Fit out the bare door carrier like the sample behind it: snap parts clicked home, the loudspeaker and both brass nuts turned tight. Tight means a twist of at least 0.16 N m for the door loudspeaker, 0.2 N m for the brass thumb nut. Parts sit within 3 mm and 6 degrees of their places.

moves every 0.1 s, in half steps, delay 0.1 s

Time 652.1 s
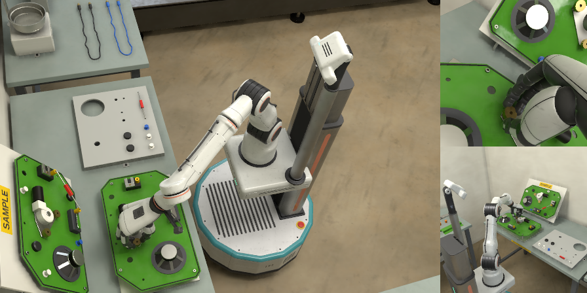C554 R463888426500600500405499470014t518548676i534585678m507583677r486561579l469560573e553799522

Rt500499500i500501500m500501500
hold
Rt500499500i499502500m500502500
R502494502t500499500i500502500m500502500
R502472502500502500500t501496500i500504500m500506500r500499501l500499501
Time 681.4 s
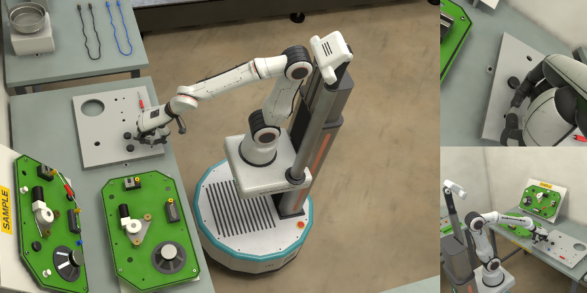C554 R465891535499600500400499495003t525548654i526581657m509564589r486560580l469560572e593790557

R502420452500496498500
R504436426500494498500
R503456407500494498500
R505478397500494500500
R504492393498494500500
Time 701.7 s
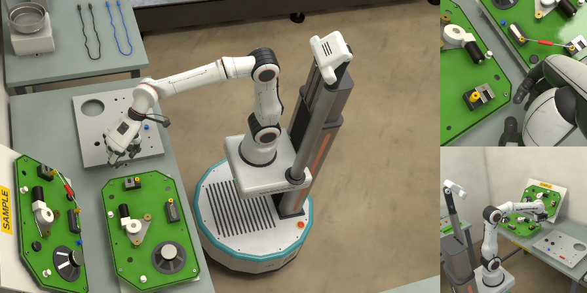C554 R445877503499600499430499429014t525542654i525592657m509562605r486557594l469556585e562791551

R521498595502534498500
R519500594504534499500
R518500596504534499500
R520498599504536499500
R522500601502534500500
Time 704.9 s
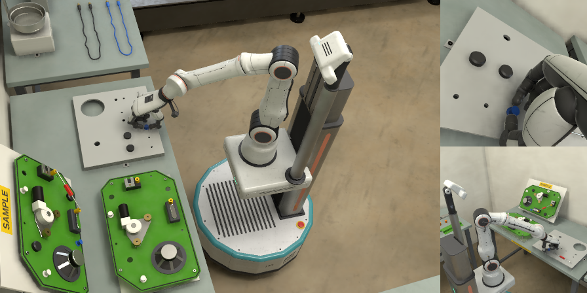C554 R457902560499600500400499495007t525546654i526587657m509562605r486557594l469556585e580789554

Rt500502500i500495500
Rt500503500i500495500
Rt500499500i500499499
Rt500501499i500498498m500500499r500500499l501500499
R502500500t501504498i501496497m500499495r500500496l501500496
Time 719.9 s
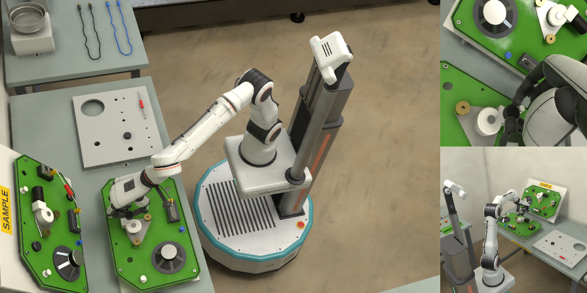C554 R455876438499600501403500475013t524542655i525587657m509564589r486560580l469559572e553797527

R513504397498494500500
R512514403498494500500
R510536417496494501500
R509552437496496501500
R506554466
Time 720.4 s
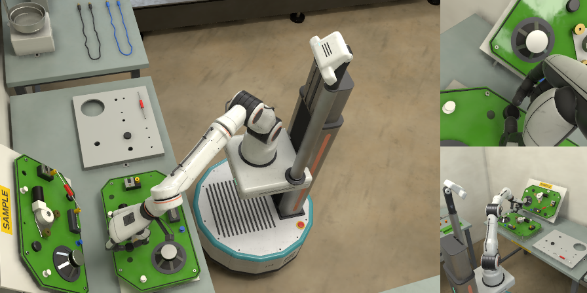C554 R458882414500600501404500471013t524542655i525587657m509564589r486560580l469559572e548805513

R502544490498498502500
R499524504
hold
hold
hold
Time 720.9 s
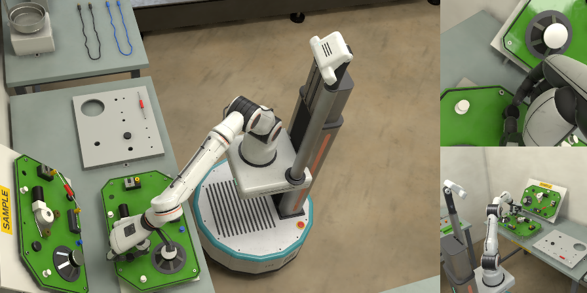C554 R458890411499600500405499470013t524542655i525587657m509564589r486560580l469559572e546808510

R502498502
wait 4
R502498502t503515493i502486493
R501502504t503518492i503484492
R501506504t503519492i503483492
R499508504
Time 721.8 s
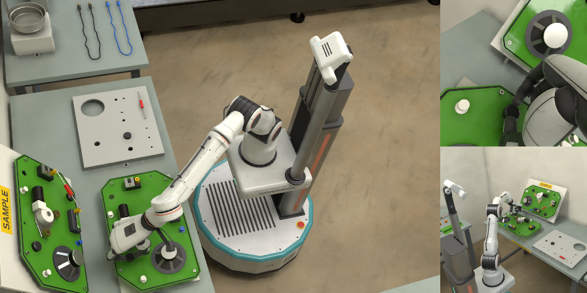C554 R458891411499600500405499470013t524542655i525587657m509564589r486560580l469559572e546808510

R500508502r499501499
R502508502
R502508502
R502510502
R502512502
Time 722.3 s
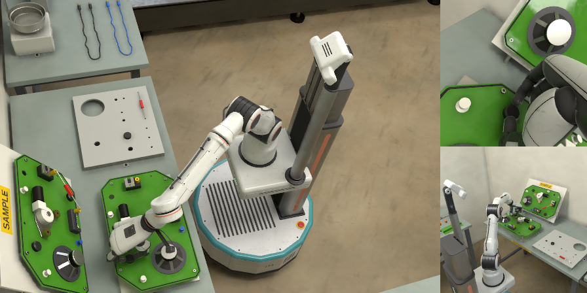C554 R458893411499600500405499470012t525542655i525587658m509564589r485561579l469559572e546808510

R504508503
R504514503
R502518502
R502518502
hold
R500498502500500500500
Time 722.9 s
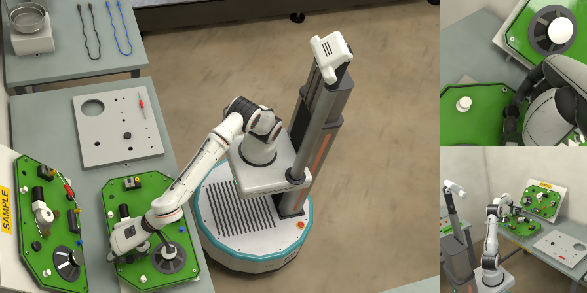C554 R457894411499600500405499470013t525542655i525587657m509564589r485561579l469559572e546808509

R502498502
hold
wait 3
R504498503500500498500t502517493i503484492
Rt501508497i502492497
Rt500499500i500499500
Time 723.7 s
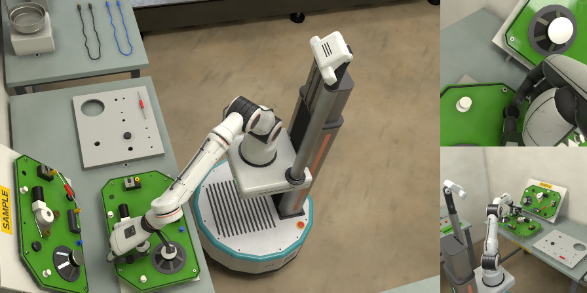C554 R457894411499600500405499470012t525542655i525587658m509564589r485561579l469559572e546808510

Ri500501500
R504496503t499498500i499502500
R502492502t500497500i500503500
R502470502t500495500i500504500
R501444508t500498499i500503499m500498506r500498505l501498505
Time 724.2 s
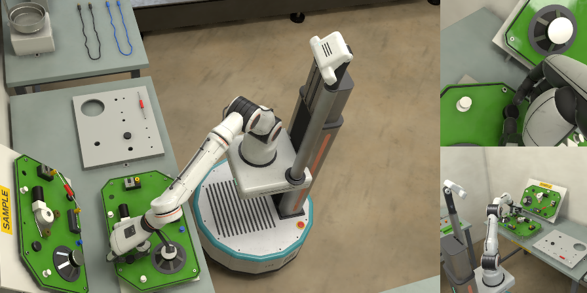C554 R458893411500600500405500470016t525539655i525590658m509564589r485561579l469559572e546808510

R497428532500502500500t499495500i499507499m500499508
R492430559500504500500t499496500i499507499m500500508r500498509l501498508
R488446583500504500500t499498500m500500508r500498507
R487470599500504500500i500501500m499499507r500501505l501499505
R489488604500506498500m499499505r500500503
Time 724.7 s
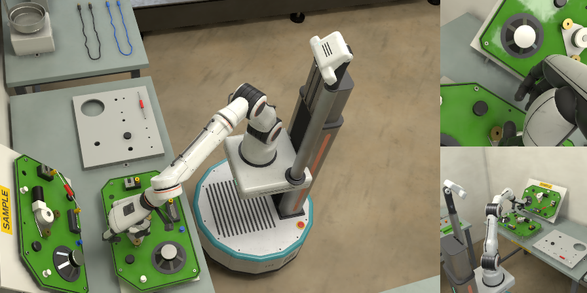C554 R456877425499600499404499472025t524534655i524599656m509563601r486558590l469556581e550802519

R489494604502506498500r500500503l500500502
R487498603502504500500m500500501l500500502
R486498605502504500500r500499502
R486498605502506498500
R487498603502506498500m500500501
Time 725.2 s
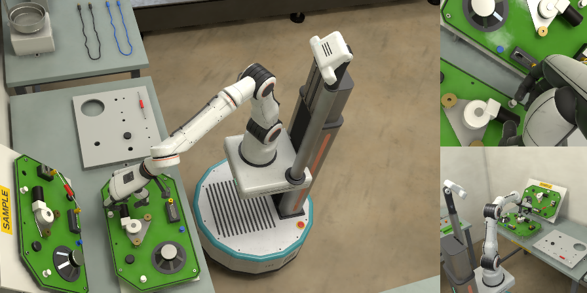C554 R451876456499600499403499477024t523535655i524598657m508562605r486557594l469556585e558793537

R486498605502506500500
R486498605502508500500
R487498603502508500500
R487498603502506500500
R486500605502506500500
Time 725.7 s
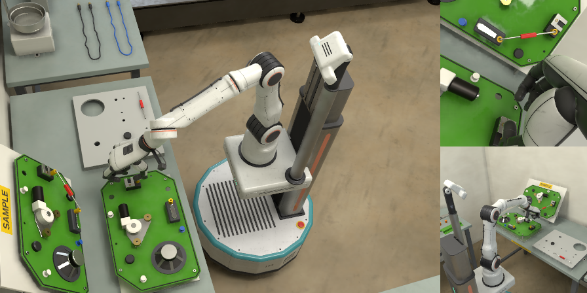C554 R447876485499600499401499483024t523535655i524598657m508562606r486557594l469556585e566790548

R486500605502506498500
R487500603502506500500
R487498603502506500500
R488498606502506500500
R486498605502506500500
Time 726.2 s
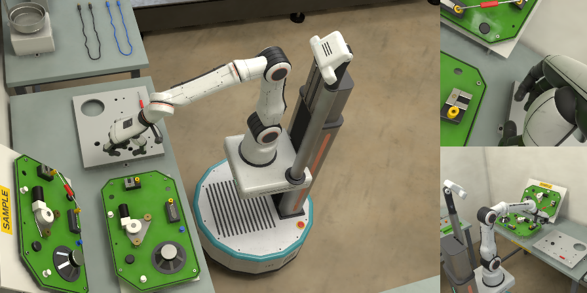C554 R444877510500600499401499488024t523535655i524598657m508562606r486557594l469556585e571789552

R487500603502506500500
R487502603502506500500
R487512603502506500500
R488526595502506500500
R491548578
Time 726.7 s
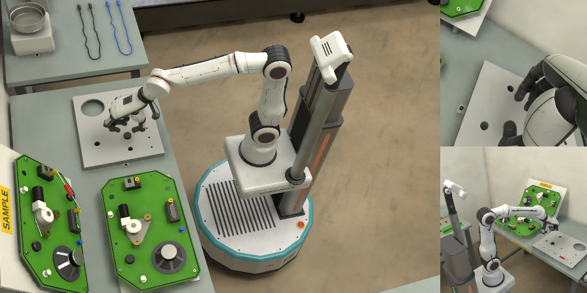C554 R440879538499600499400499493024t523535655i524598657m508562606r486557594l469556585e573789554

R493560556502504500500
R495560530
R498546510
R502524500
R502506498
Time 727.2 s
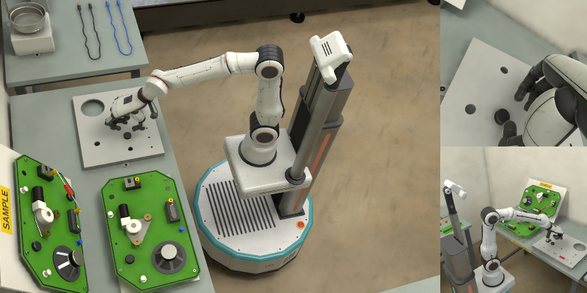C554 R438893548500600500400500495024t523535655i524598657m508562606r486557594l469556585e567790555

hold
hold
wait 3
R500500500
hold
hold
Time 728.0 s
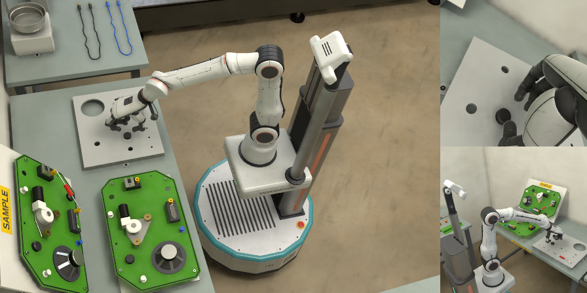C554 R438893548500600500400500495024t523535655i524598657m508562606r486557594l469556585e567790555

hold
R500512500
R500524498
R502530498
R502526500
R502518500
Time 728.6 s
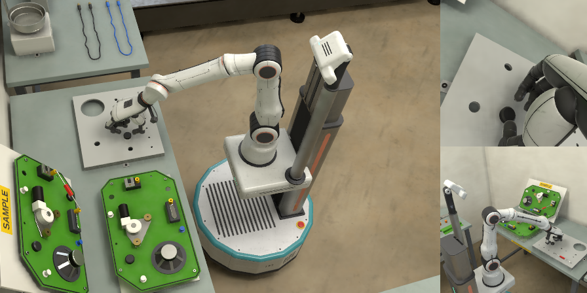C554 R438898548500600500400500495024t523535655i524598657m508562606r486557594l469556585e564790555

R502512500t500503500i500497500
R502508500t501506500i501495500
Ri501495500
R502500500i500495500
Ri500495500
